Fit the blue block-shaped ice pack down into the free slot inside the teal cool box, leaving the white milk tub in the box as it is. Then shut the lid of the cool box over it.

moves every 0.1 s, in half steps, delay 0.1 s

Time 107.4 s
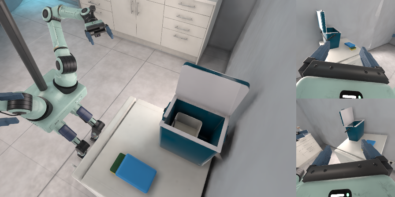C553 R388631337596513523522506403094e270652354 L445630442549507413413503451094e350643522

hold
R500496500e502484512 L500494500e496490493
R500482500e507456533 L500482500e489468481
R502464499e512424550 L502464499e483442466
R503444498e522404559 L503446498e481424458
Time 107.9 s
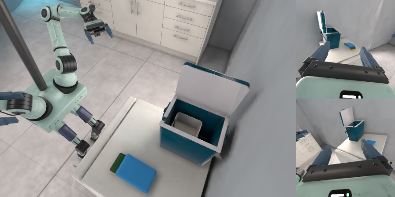C553 R388629337596513523522506403094e270650356 L445629442549507413413503451094e349642521

R503434498e525398557 L503434498e483420454
R503434498499500498500e526406550 L503434498499500498500e485424458
R502438499e526416543 L502438499e487430461
R502446499e525426536 L502446499e492438465
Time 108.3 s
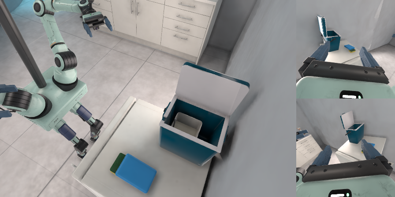C553 R388618337597513523522506403094e274633366 L445618442549507413413503451094e346629514

R502450499e527432535 L502450499e492442465
R502450499e532430541 L500450500e490442458
R500454500e538432547 L500454500e490444450
R498466501501500502500e543440552 L498466501501500502500e487454445
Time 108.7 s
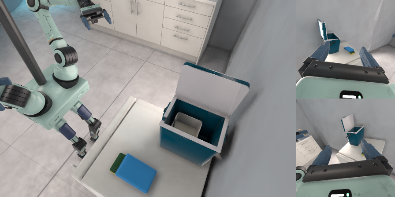C553 R388609337597512523522505403094e278621372 L445609442549506413413504451094e344619507

Re536456544 L498486501e490468453
R495496503
hold
hold
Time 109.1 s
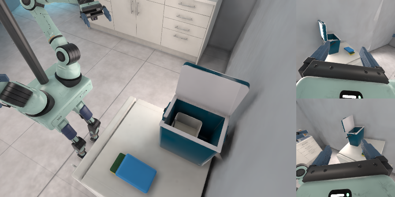C553 R389607336596513523522506403094e284613380 L446606442549507413413503451094e342612499

hold
hold
hold
hold
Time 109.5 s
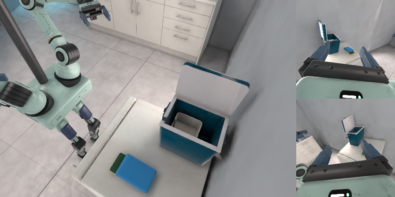C553 R388606337596513523522506403094e284613380 L445606442549507413413503451094e342612499

R498500501 L501498497502502499500
L508496493501504497500
L518496487503506496500e527482503
L525496484503506494500e535474501
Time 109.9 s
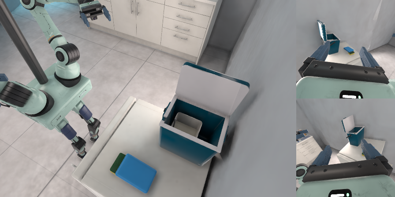C553 R388606337597513523522506403094e284613380 L446606441548507412412504452094e343612500

L530496481502508492500e541468495
L536498475503510489500e553466500
L543498471503512489500e562460500
L548498466506512485500e571460497
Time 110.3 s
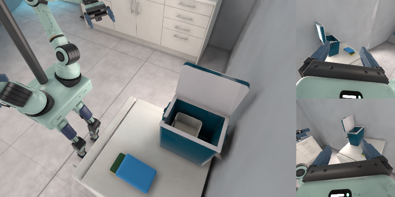C553 R388607337596513523522506403094e284613380 L451605438544507410410509457094e350607499

L556500457506514485500e581458493
L563506449506514483500e587458488
L566510442505514481500e598458482
L567512439506514478500e603460474
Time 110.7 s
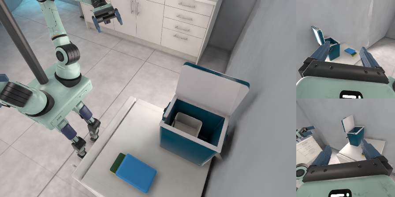C553 R389607337596513523522506403094e284613380 L461606431536506407408518465094e363600499

L571518430507514475500e609462466
L577526420507514475500e614466459
L577534413508514473500e618470449
L574540408508514473500
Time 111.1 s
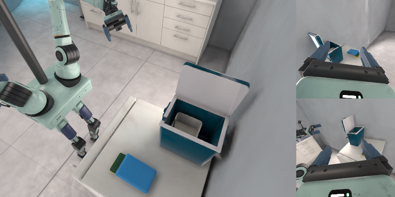C553 R388606337597513523522506403094e284613380 L473609419529506405409532474094e381593494

L573550402508512470500
L571558394508512470500
L566566389509512467500
L562574385510512465500
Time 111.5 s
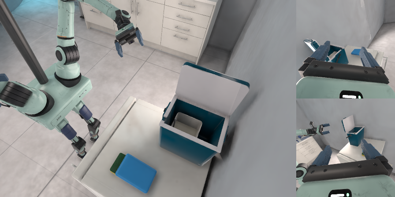C553 R388606337597513523522506403094e284613380 L485617402522506403414549483094e402590483

L554582380510510465500
L546590378509510463500e597522395
L537596378509510463500e587530389
L529600380511510462500e578536385
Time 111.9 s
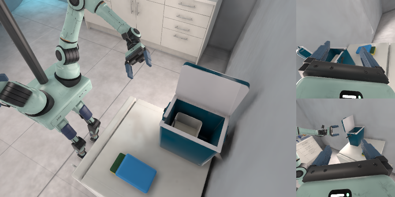C553 R388606337597513523522506403094e284613380 L495631382517508402425566492094e420592467

L521604383511510462500e568544388
L512606387511510462500e558548391
L504608392511510462500e549552395
L498608398512510464500e539556398
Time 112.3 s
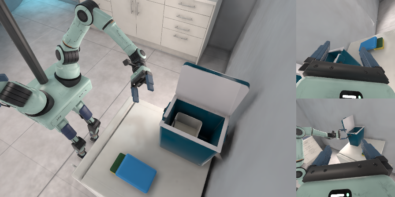C553 R388606337597513523522506403094e284613380 L498649362513511401442581501094e433599447

L490606405510510465500e530556403
L486602414509510467500e524558408
L482598423509510467500e516556415
L480592428508510470500e511554422
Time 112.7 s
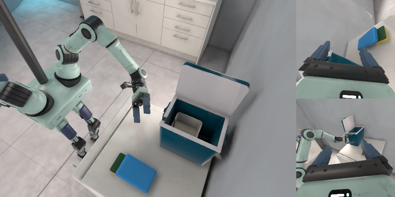C553 R388606337597513523522506403094e284613380 L497666346509514401460591510094e439609431

L478586437508508473500e506552433
L477576447507508475500e503546441
L478566457506506478500e499542450
L480556465504506482500e500536459
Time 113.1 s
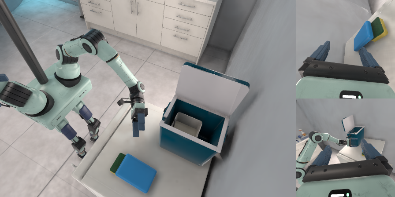C553 R388606337597513523522506403094e284613380 L493681336506518402476596516094e441618418

L483546470504504486500e497530467
L487536477503504489500e500524475
L489524485e497514483
hold
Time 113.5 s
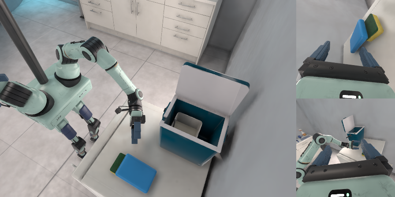C553 R388606337597513523522506403094e284613380 L490689331505519402484597518094e441623412

hold
L500502500
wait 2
L501504497499500498490
L500526488
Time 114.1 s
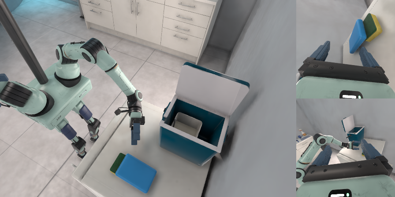C553 R388606337597513523522506403094e284613380 L490690330505520402485597519094e441624411

L500552475
L498566464500502500500
L500564459
L501548456
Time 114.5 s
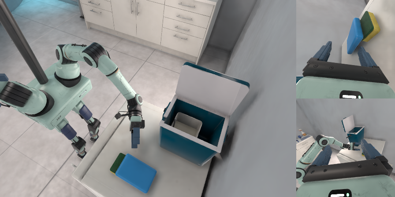C553 R388606337597513523522506403094e284613380 L490696327505519402486597518084e442630408

L502534455
L502520455
L501510456
L502504458
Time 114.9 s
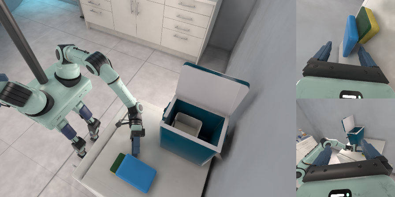C553 R388606337597513523522506403094e284613380 L490703319504519402486597518084e443638404

L503500460
L501500461
L500500463e489520481
L499502473502500499500
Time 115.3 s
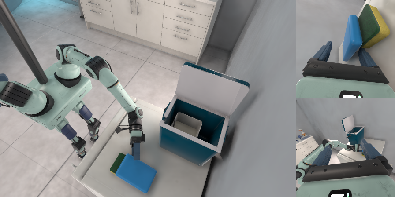C553 R388606337597513523522506403094e284613380 L491704312504519402486597518084e443642402

L499504487505500497482
L499506498509502495500
L498510501510502494469
L499510503510502494500
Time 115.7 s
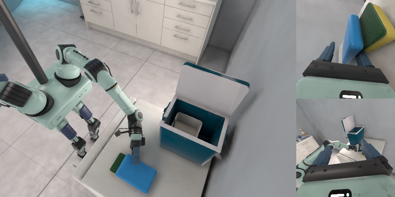C553 R388606337597513523522506403094e284613380 L490704309504521402487597521066e441644400

L499510503510502494460
L499506503507502496460
L499506503506502499490
L499506503504500500490
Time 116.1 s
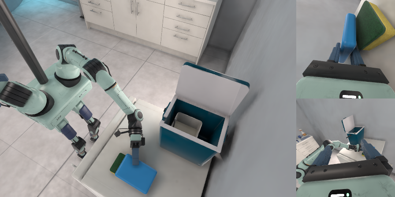C553 R388606337597513523522506403094e284613380 L490705309504526404491596526034e440643399

L499506503504500503490
hold
hold
hold
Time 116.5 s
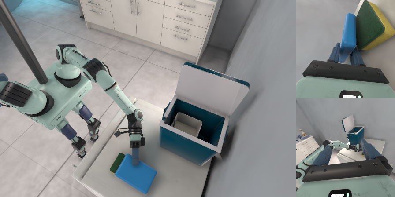C553 R388606337597513523522506403094e284613380 L490706309504526403491596525034e441643399

L492470507509500511500
L487434514514498522500
L480404522518496536500
L475390525515494542500
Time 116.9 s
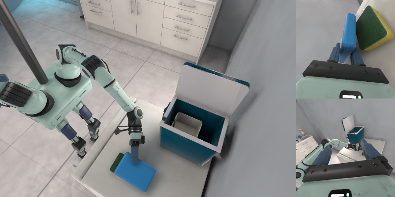C553 R388606337596513523522506403094e284613380 L489701311502532405484594531034e440639400

L472404532514494549500e472418527
L469420534517494555500
L464438534518494556500
L461450536519492558500
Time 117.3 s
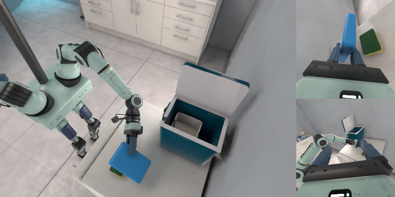C553 R388606337596513523522506403094e284613380 L484687316495542409457581540034e435624405

L461456536519492558500
L461460536519492558500
L462464538519492558500
L461468540519492558500
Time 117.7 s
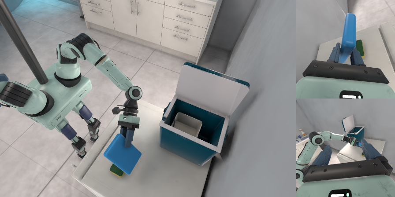C553 R388606337596513523522506403094e284613380 L478680323484550415431556545034e432617408

L458474544519492558500e492480514
L456482548519492558500
L451504551517492555500
L448524550515494547500
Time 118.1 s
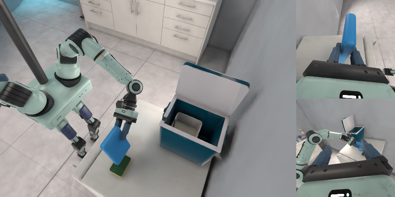C553 R388606337596513523522506403094e284613380 L471677330471552420415524547034e430613411

L451546551512494537500
L455552546508496527500
L470542533504498516500
hold
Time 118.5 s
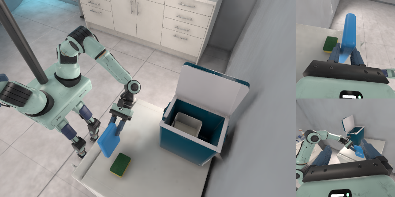C553 R388606337596513523522506403094e284613380 L463684339463551422410502544034e431611413

L496504505
hold
hold
L500508500
L499518503497500502500
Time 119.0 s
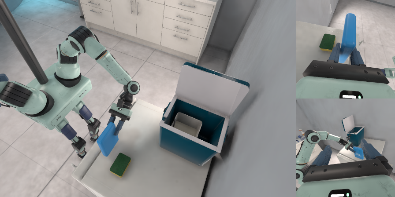C553 R388606337597513523522506403094e284613380 L461686340462551423411501545034e431611414

L499526503
L499528503
L499522503
L498518501
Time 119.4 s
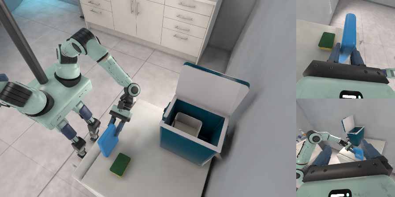C553 R388606337597513523522506403094e284613380 L461690340461550422410500545034e433613413

L498508501
L498508501500500500526
Le498504492
hold
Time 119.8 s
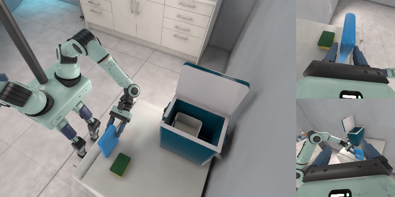C553 R388606337597513523522506403094e284613380 L461692340461550422411501545060e433614412

hold
L500500500
hold
hold
L512482521
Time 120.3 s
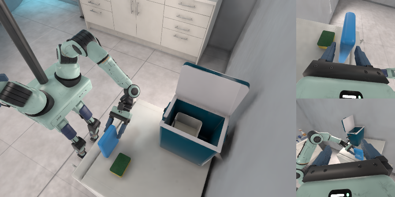C553 R388606337597513523522506403094e284613380 L461692340461549422410500545060e433615411

L523466540
L532448560
L531438559502502499494
L531414538516510491500
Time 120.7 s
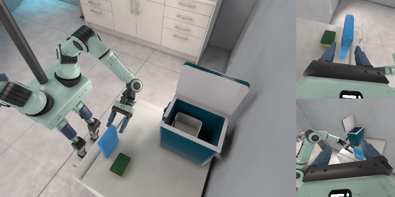C553 R388606337596513523522506403094e284613380 L465687347462549422410501544056e433612415

L535394513530516481500e465470503
L548390508549514465500e453476483
L568408519561506454500e456488470
L595436534564490446500e464500465
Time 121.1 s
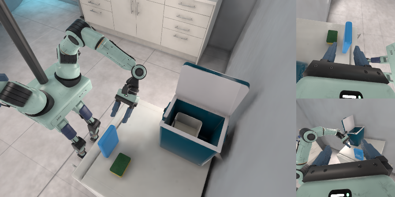C553 R388606337597513523522506403094e284613380 L471670351464567436414502551054e429607418

L618456539558480440500e476512461
L638464530547472432500
L648462515537470427500
L649454499525472422500
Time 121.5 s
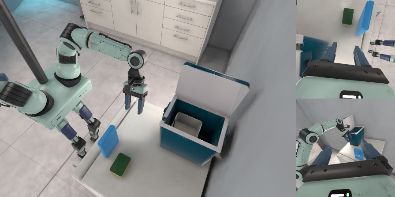C553 R388606337597513523522506403094e284613380 L491662357498592460412517544054e424608412

L640448488519478423500
L620446481511486430500
L596452478508492441500
L562468484503496461500
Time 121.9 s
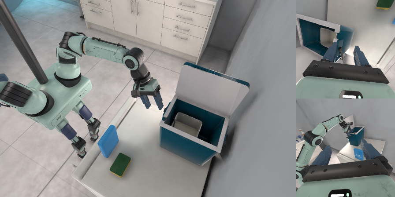C553 R388606337597513523522506403094e284613380 L513653355540587473421548537054e423613405

hold
hold
hold
hold
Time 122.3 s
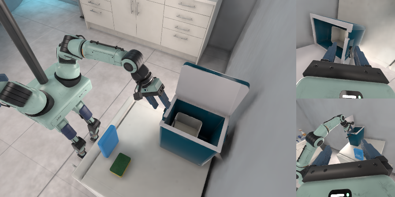C553 R388606337597513523522506403094e284613380 L519650354551582474427557537054e423615403

hold
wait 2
Le503492510
Le508486518
L501500502e512482525
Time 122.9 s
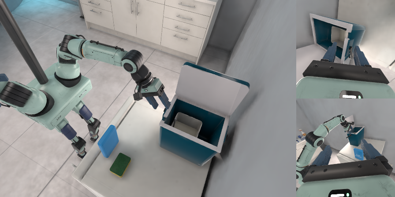C553 R388606337597513523522506403094e284613380 L519650353551582474427557537054e423614403

Le513484527
Le513486527
Le514488524
hold
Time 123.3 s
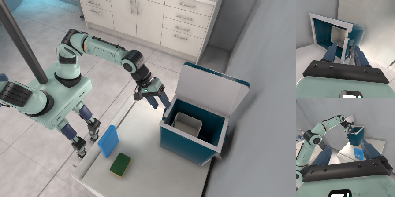C553 R388606337596513523522506403094e284613380 L519650354551582474427557537054e425612408

hold
hold
hold
L502504499
L507520496
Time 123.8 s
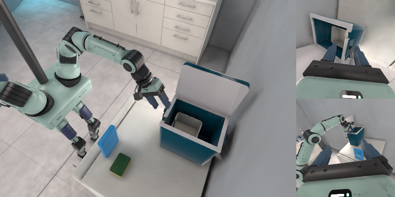C553 R388606337597513523522506403094e284613380 L519650354551582474427557537054e426611410

L514540492
L517552490
L520552491500502500500
L518546492
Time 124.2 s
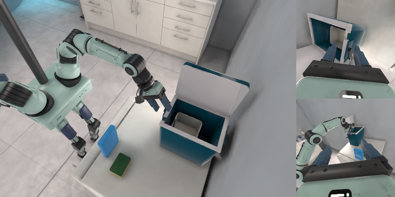C553 R388606337597513523522506403094e284613380 L521655353551582474427557537054e428613409

L518544492
L519540489
L520538491
L515526494
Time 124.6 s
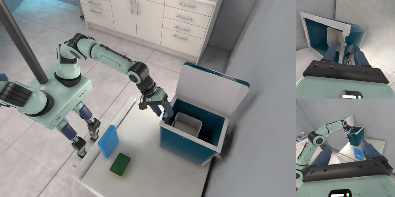C553 R388606337597513523522506403094e284613380 L524663351551582474427557538054e431617407

L507514496500500500460
L502504499500500500460
L499500498500500500460
L502496499499500498490
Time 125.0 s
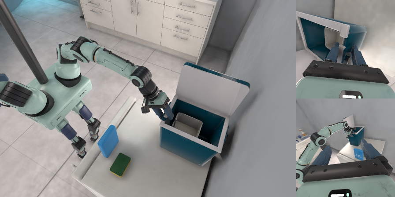C553 R388606337597513523522506403094e284613380 L525667351551582474427557538042e433620406

L500496500498500497490
L495494503498500497490
L487492505
L466490517
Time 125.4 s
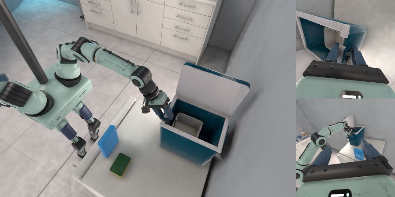C553 R388606337596513523522506403094e284613380 L525667351550583474426556538042e433620406

L446490526
L428490536
L421490540
L420492541
